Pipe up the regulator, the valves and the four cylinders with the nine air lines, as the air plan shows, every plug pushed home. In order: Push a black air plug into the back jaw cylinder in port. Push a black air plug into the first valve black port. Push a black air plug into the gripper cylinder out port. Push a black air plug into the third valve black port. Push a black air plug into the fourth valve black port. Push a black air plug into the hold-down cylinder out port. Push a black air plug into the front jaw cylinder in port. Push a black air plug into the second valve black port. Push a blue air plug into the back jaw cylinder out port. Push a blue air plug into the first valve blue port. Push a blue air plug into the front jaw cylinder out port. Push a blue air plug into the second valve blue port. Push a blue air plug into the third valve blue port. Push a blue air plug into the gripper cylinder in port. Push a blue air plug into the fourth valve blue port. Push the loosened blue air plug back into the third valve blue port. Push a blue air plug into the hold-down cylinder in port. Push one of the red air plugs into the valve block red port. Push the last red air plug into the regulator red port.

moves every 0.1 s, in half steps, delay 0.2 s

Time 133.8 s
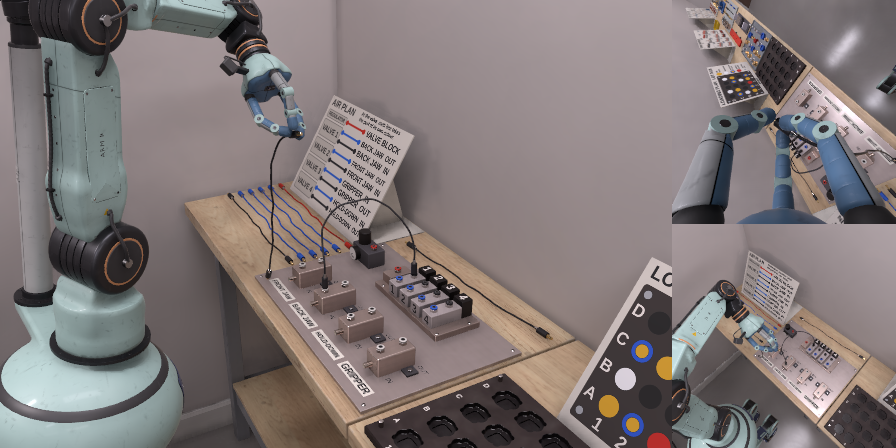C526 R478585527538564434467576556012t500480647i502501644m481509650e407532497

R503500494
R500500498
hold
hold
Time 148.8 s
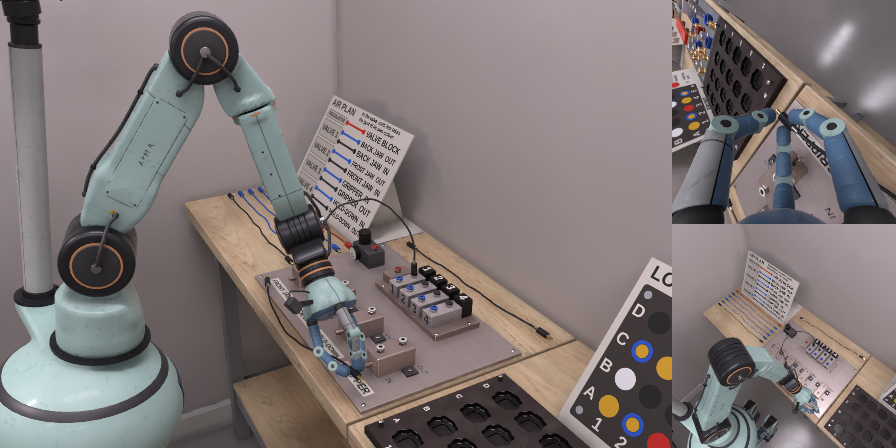C526 R502669471531570435470572563016t500481646i513507648m487507648e447546509

R491488473502516502500
R489490471502516502500
R487492471502514500500
R483492472502514500500
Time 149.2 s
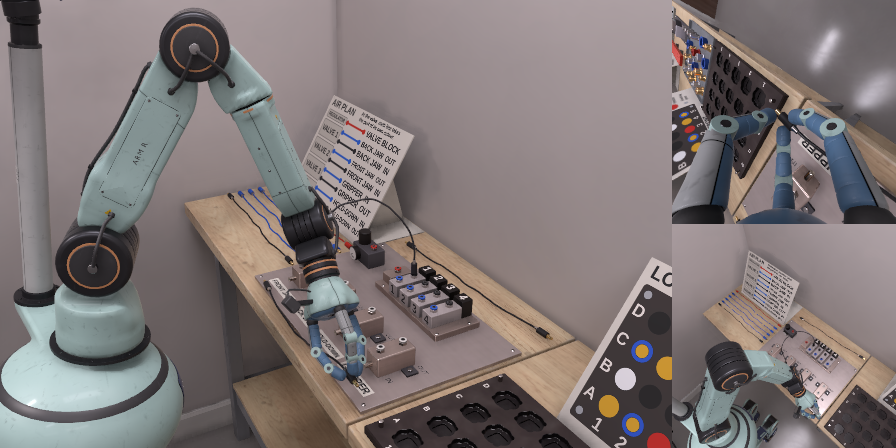C526 R500666465523572434476570568016t500481646i513507648m487507648e445544506

R486494479502512502500
R492496485502508502500
hold
R498500498
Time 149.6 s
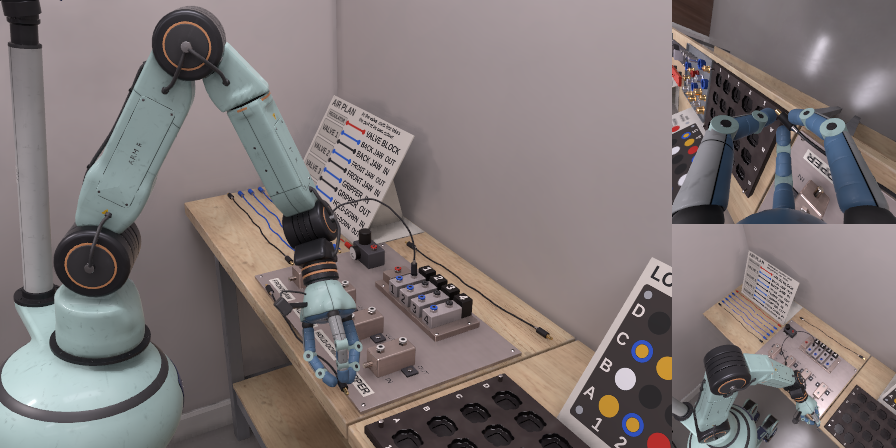C526 R497664460516573434483568571016t500481646i513507648m487507648e444543504

hold
hold
hold
R498490504502498500500
R499478508504498502500
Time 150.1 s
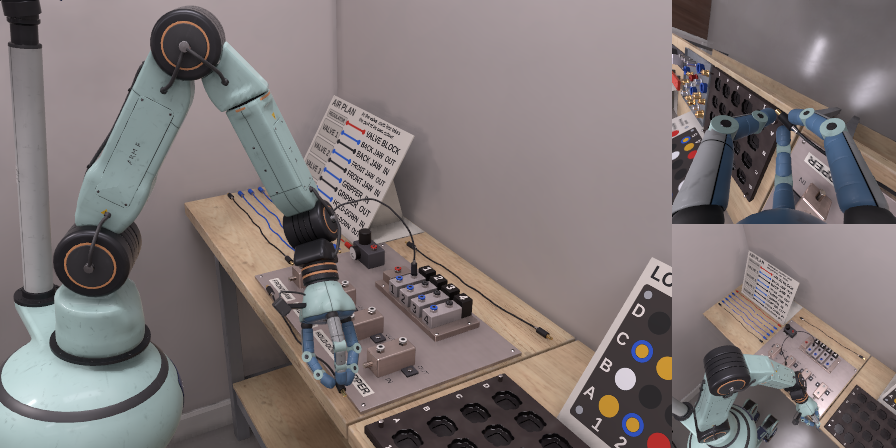C526 R497664459515573434483568571016t500481646i513507648m487507648e444543504

R497464512506498501500
R498456518508496503500
R500452522510496503500
R506454521512496503500
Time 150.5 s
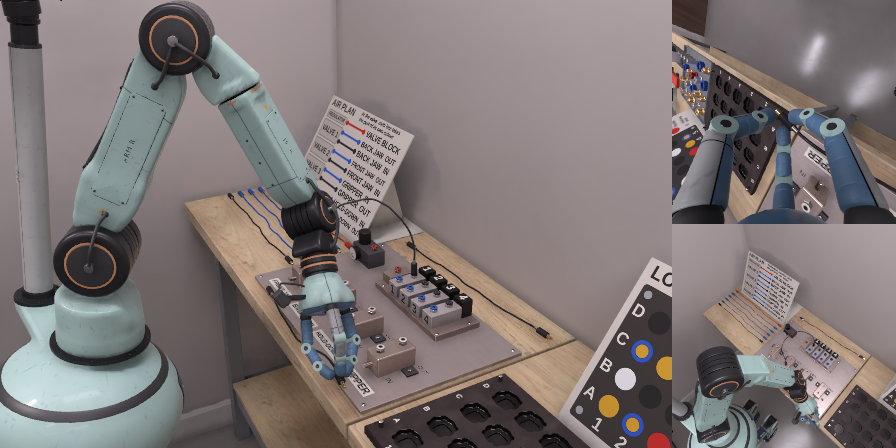C526 R496659462516576437481565573016t500481646i513507648m487507648e435539504

R512458519515494504500
R516464520517492506500
R522474520521492508500
R530482519523494507500
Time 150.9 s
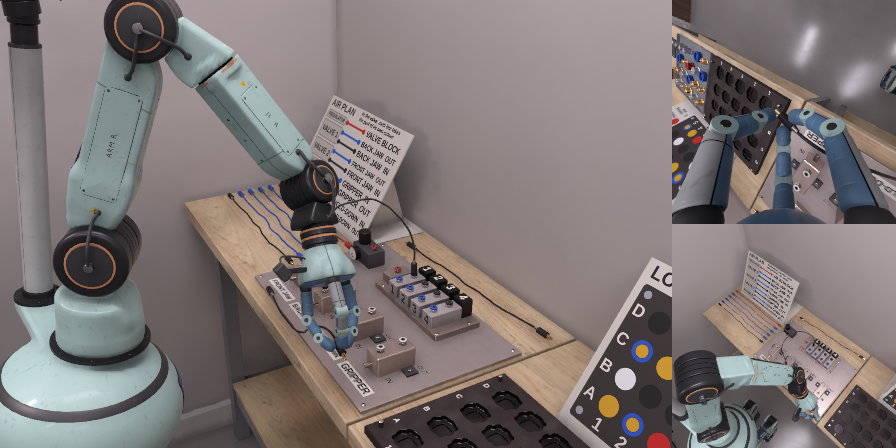C526 R498649466516582445476557579016t500481646i513507648m487507648e426536503

R539488522523494509500
R541490524525492509500
R541492524525492509500
R541492524525492509500
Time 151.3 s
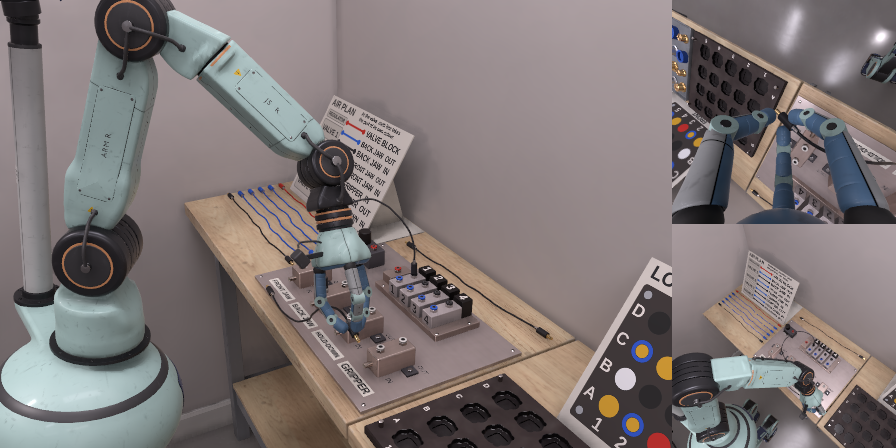C526 R505646472513591461469542585016t500481646i512507648m487507648e428536502

R535496522525494509500
R530498519525494511500
R526500515524492513500
R524502513522492516500
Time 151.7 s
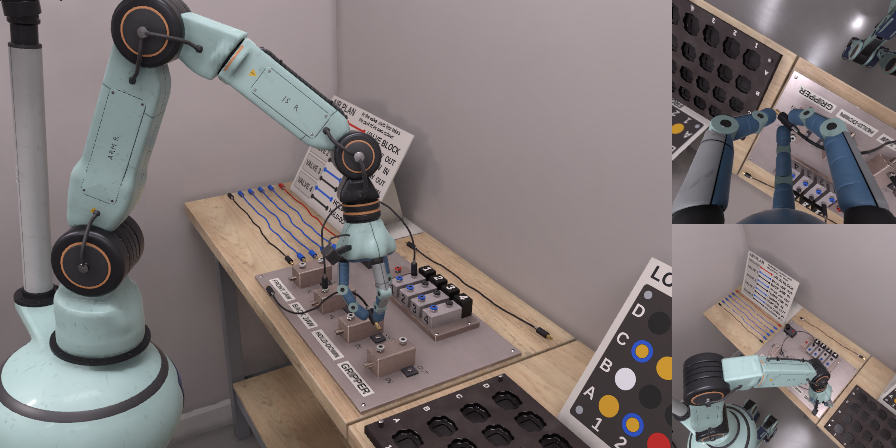C526 R513645478506598481461520590016t500481646i512507648m487507648e435539500

R519504510520494518500
R519506510520494518500
R517506510520494518500
R513506511520494518500
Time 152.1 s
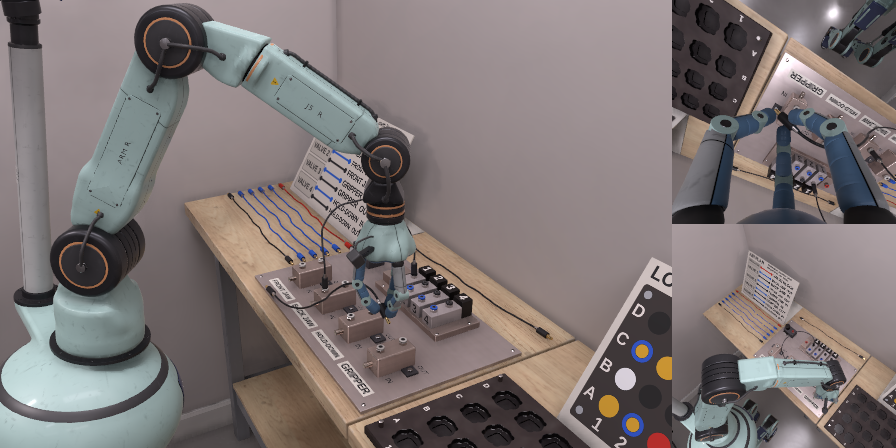C526 R517645480496600495456503590016t500481646i512507648m487507648e445543497

R513508511520494518500
R513510509520494518500
R513512509520492518500
R513512511520492518500
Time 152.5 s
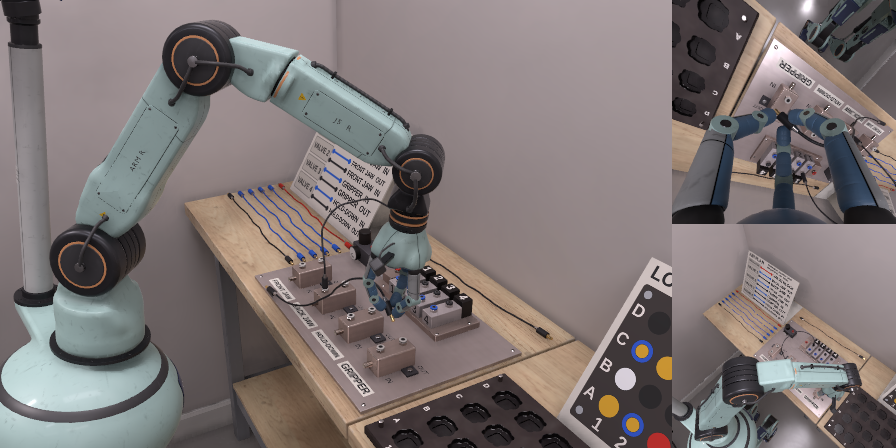C526 R520647483482598509452484586016t500481646i512507648m487507648e455550494

R513514511520494518500
R513516511520494518500
R515518510520494520500
R515518510520494518500
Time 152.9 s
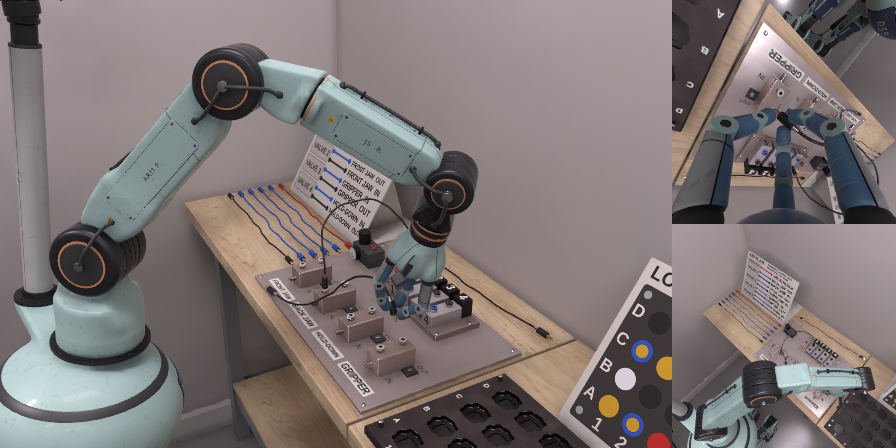C526 R522649486468592522451465580015t500481646i512507648m487507648e465559490

R515520512520494518500
R516522514518494516500
R516532516
R514540517504500504500
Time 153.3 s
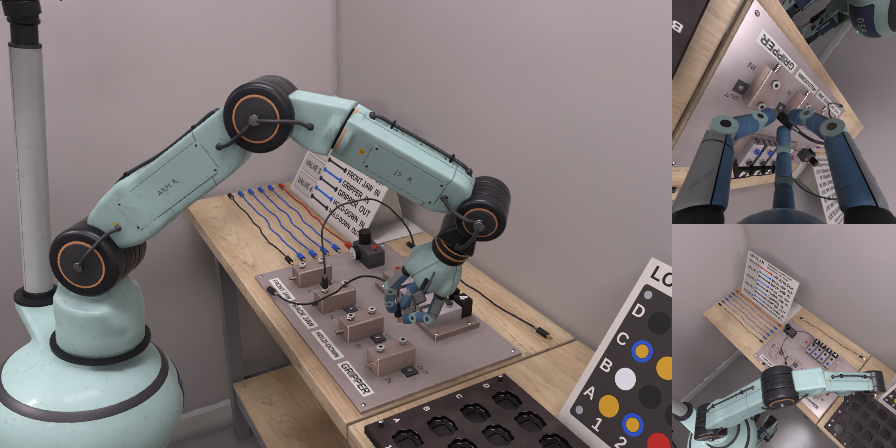C526 R525653489455583532454447571015t500481646i512507648m487507648e475571487

R512534513
R509524507
R504512504
hold
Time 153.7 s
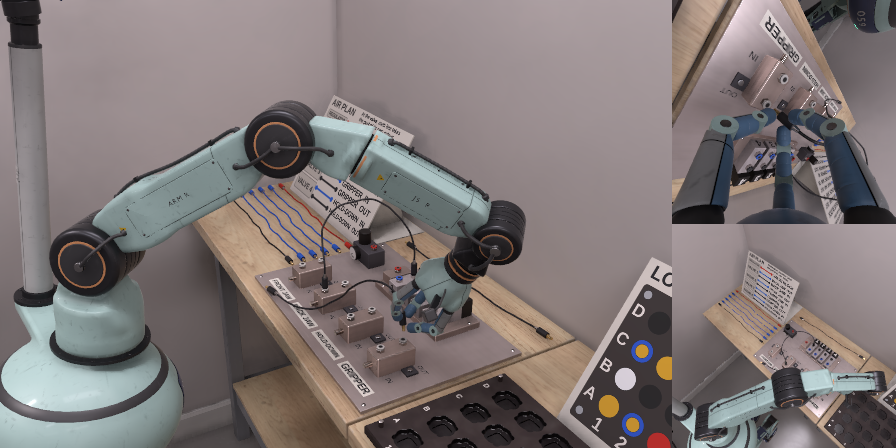C526 R528660492452581535455443569015t500481646i512507648m487507648e479577487

hold
hold
hold
hold
hold
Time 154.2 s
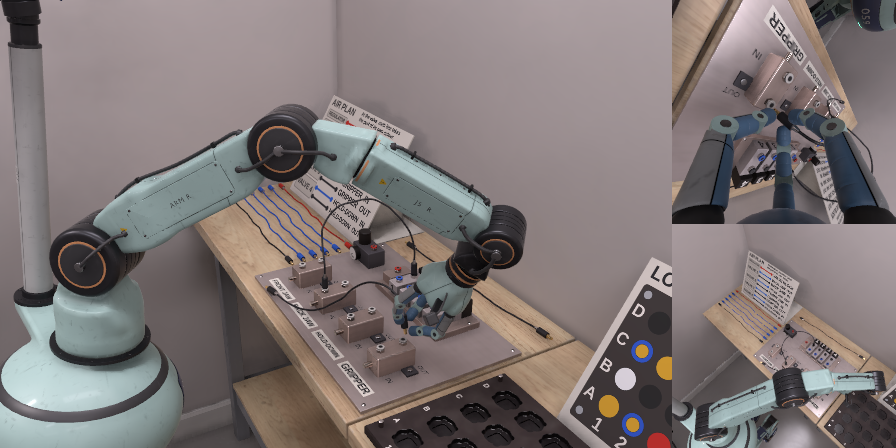C526 R528661492452581535455444569015t500481646i512507648m487507648e479577487

R500502498502502500500
R500504498506504501500
R500504496508506503500
R500504496511506505500
R500506496513508507500
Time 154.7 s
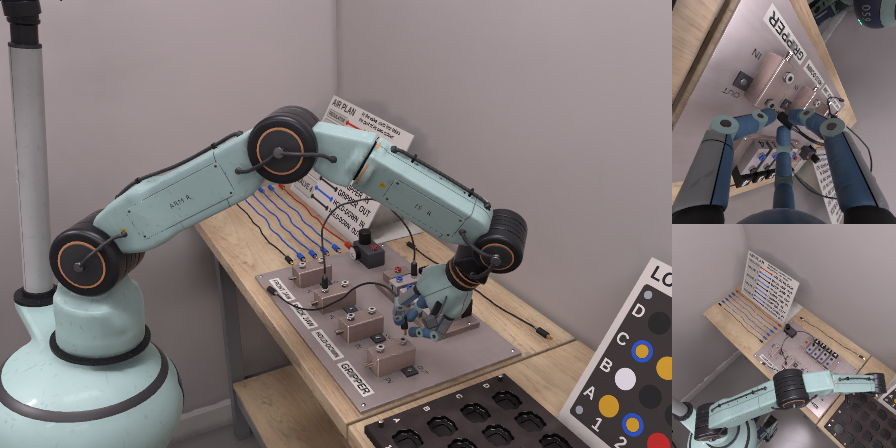C526 R528662492453579539457441568015t500481646i512507648m487507648e480578485

R500508496513508507500
R500506496513508505500
R500506496511508505500
R500504496508506503500
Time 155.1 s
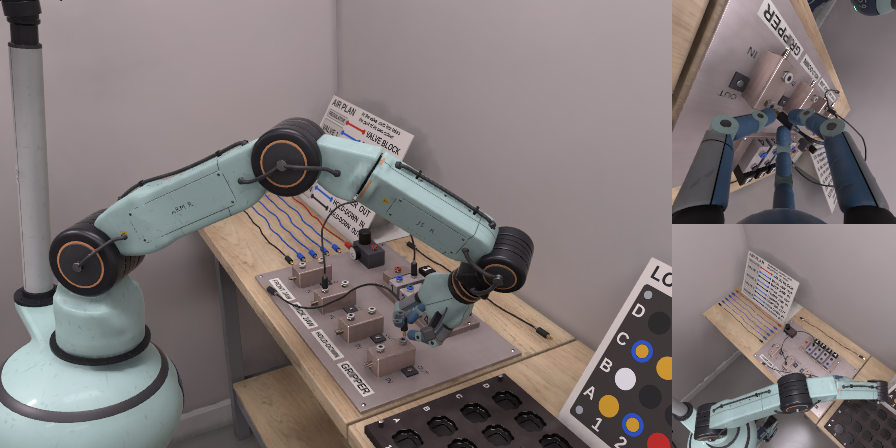C526 R528663491452573549464433565015t500481646i512507648m487507648e481582482

R500504498506504503500
hold
hold
hold
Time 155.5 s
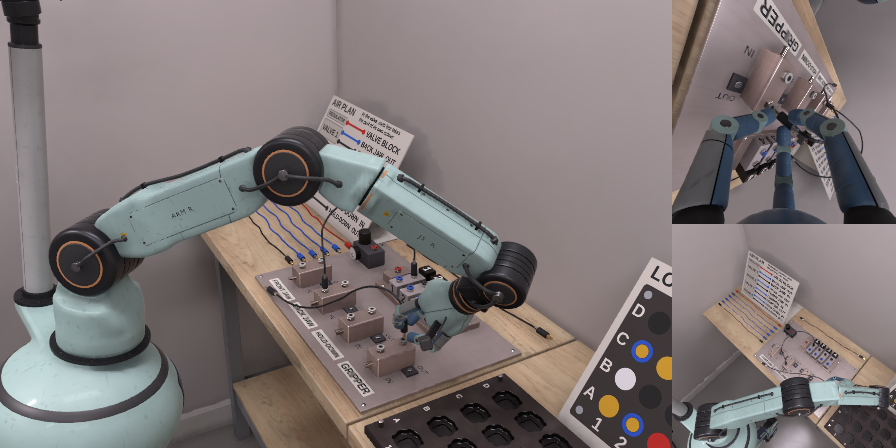C526 R528663491452569553468429563015t500481646i512507648m487507648e482584480

R498500500
hold
R500500500
hold
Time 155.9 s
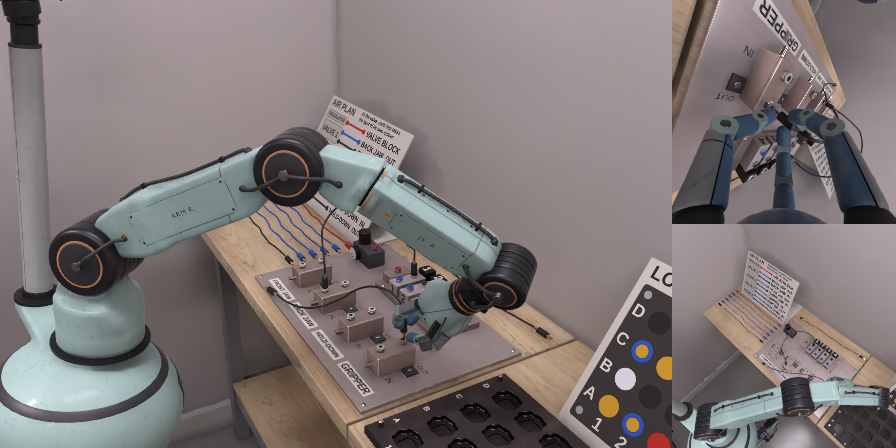C526 R528663491452569553468429563015t500481646i512507648m487507648e482584480

hold
hold
R500504500
R500508500
R500508500
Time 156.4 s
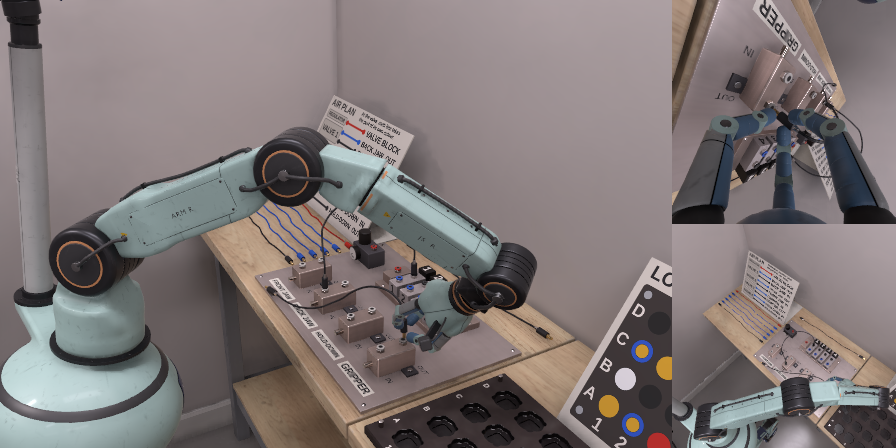C526 R528664491452569553468429563015t500481646i512507648m487507648e482584480

R500506502
R499504506
R499504506
R498502504
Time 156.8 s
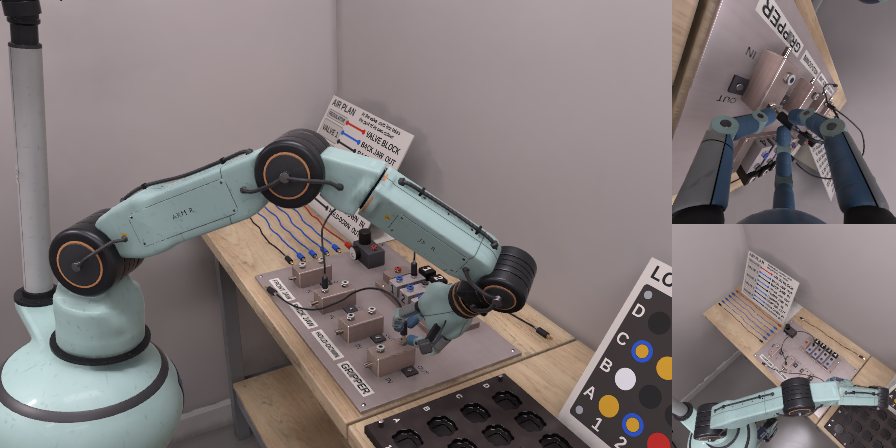C526 R528665491452569553468429563015t500481646i512507648m487507648e483585480

hold
hold
hold
hold
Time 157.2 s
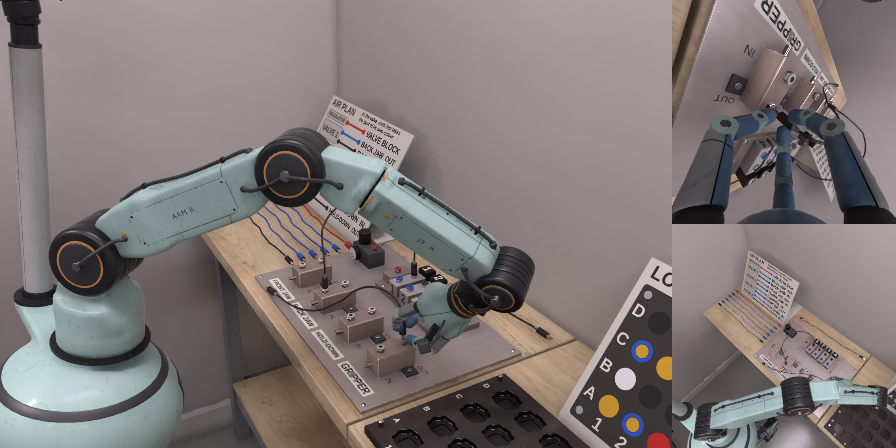C526 R528665492452569553468429563015t500481646i512507648m487507648e482584480

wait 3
R502502500
R502504500
R500504500
hold
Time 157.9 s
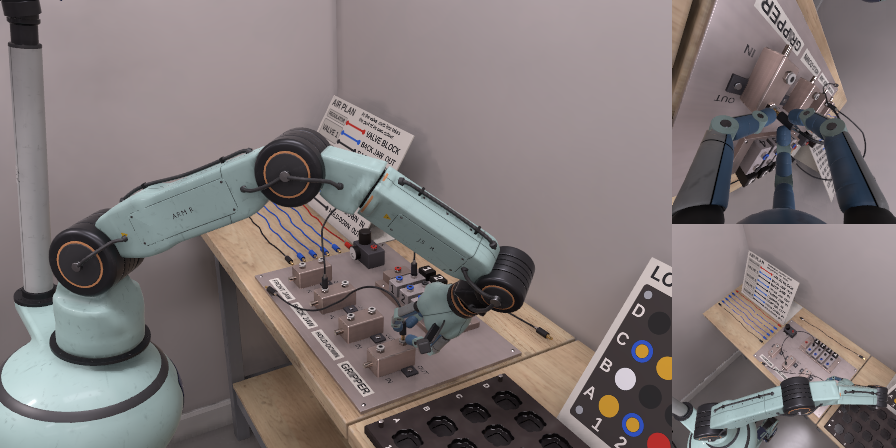C526 R528666492452569553468429563015t500481646i512507648m488507648e483585480

hold
hold
hold
hold
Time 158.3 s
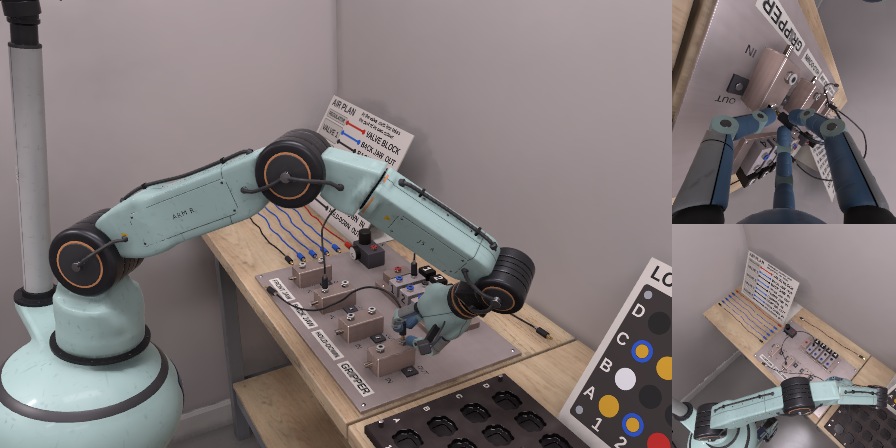C526 R528666492452569553468429563016t500481646i512508648m488507648e483585480

R500502500
R500502498
R502502498
R502504496
hold
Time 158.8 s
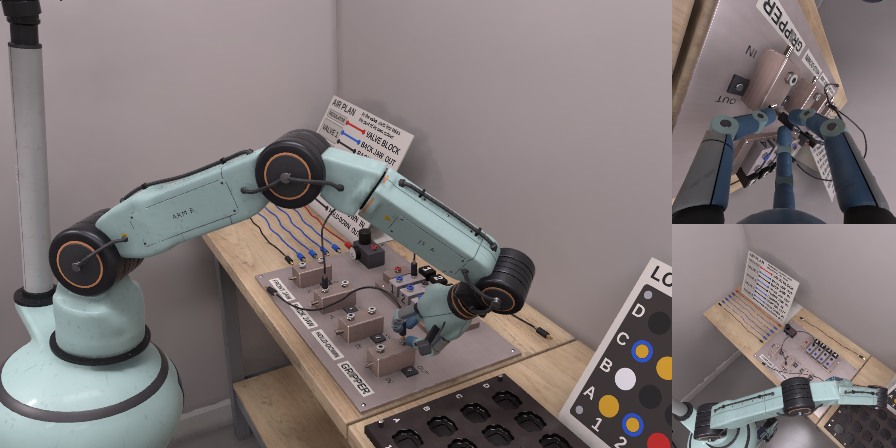C526 R528666492452569553468429563016t500481646i512508648m488508648e483585480

R500506498
Ri496499499m504499499
hold
Ri495499500m504499500
